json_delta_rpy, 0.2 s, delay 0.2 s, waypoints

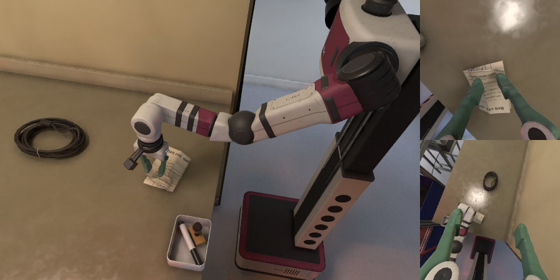R 513 59 638, 50 10 -86, 4 -99 -9, 100. L 555 242 71, 0 0 -100, 99 -17 0, 26. Camera 347 746 812, 6 -66 -75, -99 -16 6

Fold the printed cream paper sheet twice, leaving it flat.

{"right": {"position": {"x": -0.2, "y": -0.3, "z": 0.1}, "rotation": {"roll": 0.1, "pitch": 0.3, "yaw": 0.3}}, "left": {"position": {"x": -21.1, "y": 5.4, "z": -10.4}}}
